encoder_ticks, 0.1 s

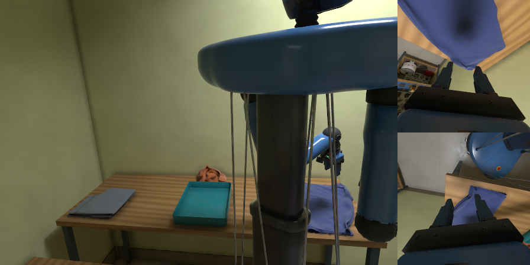R joints -10 -19 137 4 -111 -45, 312 -161 183, 10 8 -99, -83 56 -4, 50. L joints -29 8 111 -14 -101 -2, 495 40 202, 37 5 -93, 40 89 21, 50. Torso joints 758. Base. Camera -761 -338 746, 66 70 -25, 71 -70 -7
1937,1826,3612,2093,782,1536,50,1713,2135,3315,1894,900,2029,50,758,0,0,2048

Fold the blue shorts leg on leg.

1925,1819,3618,2086,791,1510,50,1707,2104,3358,1902,870,1944,50,758,0,0,2048
